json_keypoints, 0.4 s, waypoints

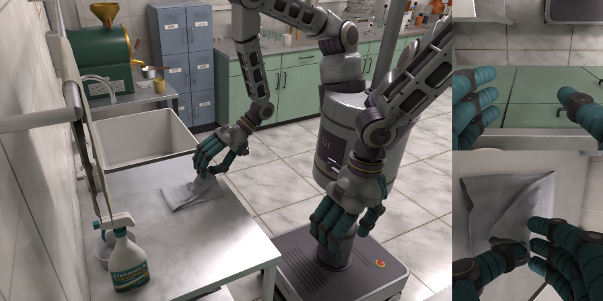R 654 -179 934, 76 0 -65, 65 0 76, 0, tips 0 -15 230, 37 12 233, 0 14 234, -37 13 234. L 447 403 1007, 0 0 -100, -100 0 0, 95, tips 0 63 232, 37 -61 234, 0 -60 235, -37 -60 235. Camera 1034 856 1695, -36 -78 -52, -91 42 0
{"right": {"points": [562.7, -179.5, 1011.3, 647.5, -179.3, 925.8, 660.6, -179.3, 941.3], "thumb": [0.0, -14.8, 230.0], "index": [36.8, 11.9, 233.5], "middle": [0.0, 13.9, 234.3], "ring": [-36.8, 13.1, 233.8]}, "left": {"points": [447.5, 403.0, 1127.1, 389.8, 402.9, 1007.1, 505.1, 403.2, 1007.1], "thumb": [0.0, 63.3, 231.9], "index": [36.8, -60.7, 234.2], "middle": [0.0, -60.3, 234.8], "ring": [-36.8, -60.4, 234.6]}}

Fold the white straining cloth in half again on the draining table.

{"right": {"points": [548.5, -166.3, 998.3, 635.7, -166.5, 915.2, 648.2, -166.5, 930.7], "thumb": [0.0, -13.5, 229.7], "index": [36.9, 12.7, 233.5], "middle": [0.0, 11.0, 233.3], "ring": [-36.9, 13.6, 233.8]}, "left": {"points": [447.5, 403.0, 1127.0, 389.4, 402.8, 1007.1, 505.4, 403.1, 1007.0], "thumb": [0.0, 63.7, 231.9], "index": [36.9, -61.1, 234.2], "middle": [0.0, -60.7, 234.8], "ring": [-36.9, -60.8, 234.6]}}
